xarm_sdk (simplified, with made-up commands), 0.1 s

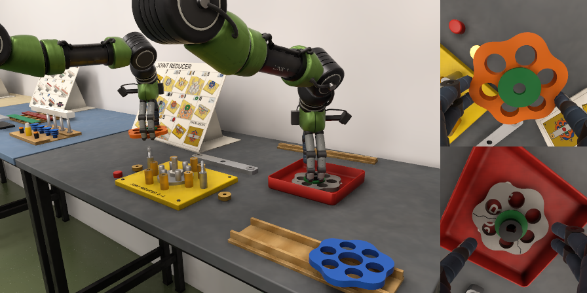R 619 -251 901, 1 -1 -100, -78 -63 0, 95, tips 0 -56 146, 12 56 147, -12 56 147. L 514 202 951, 0 0 -100, 77 64 0, 100, tips 0 59 146, 12 -58 147, -12 -56 147. Base. Camera -124 -647 1202, 71 65 -29, 67 -74 -4
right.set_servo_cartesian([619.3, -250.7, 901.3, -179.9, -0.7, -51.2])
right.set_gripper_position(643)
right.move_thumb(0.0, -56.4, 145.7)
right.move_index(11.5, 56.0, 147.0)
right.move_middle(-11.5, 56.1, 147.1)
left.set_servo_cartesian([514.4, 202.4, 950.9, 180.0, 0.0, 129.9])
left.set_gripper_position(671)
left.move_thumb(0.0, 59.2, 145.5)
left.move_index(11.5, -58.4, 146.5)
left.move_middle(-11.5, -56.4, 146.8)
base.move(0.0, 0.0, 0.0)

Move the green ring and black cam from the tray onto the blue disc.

right.set_servo_cartesian([621.1, -252.3, 900.9, -179.8, -0.6, -56.0])
right.set_gripper_position(510)
right.move_thumb(0.0, -44.6, 144.1)
right.move_index(11.5, 45.1, 146.5)
right.move_middle(-11.5, 45.2, 146.5)
left.set_servo_cartesian([514.4, 202.1, 951.1, 180.0, 0.0, 129.9])
left.set_gripper_position(573)
left.move_thumb(0.0, 41.4, 146.6)
left.move_index(11.5, -42.9, 147.6)
left.move_middle(-11.5, -43.0, 147.8)
